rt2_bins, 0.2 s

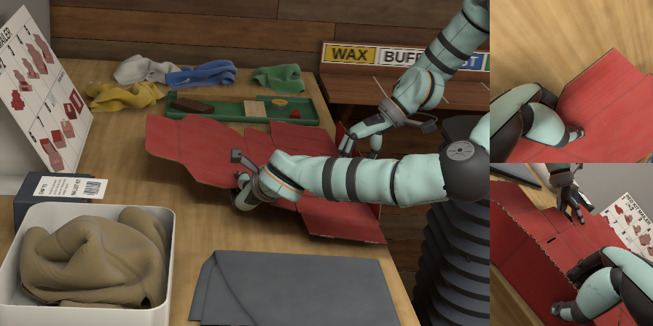R 365 7 52, 15 4 -99, 96 23 16, 20, tips 12 16 104, 18 52 106, 4 47 104. L 599 103 52, 27 -96 3, -21 -3 98, 0, tips 12 -34 104, 17 -44 104, 2 -44 105. Base. Camera 615 1386 645, -2 -92 -40, -100 -1 7

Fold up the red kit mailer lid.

0 119 126 131 128 128 128 93 128 117 127 128 138 127 128 139 128 128 128 128 128 128 128 255 128 128 128 128 127 129 128 128 128 128 128 128
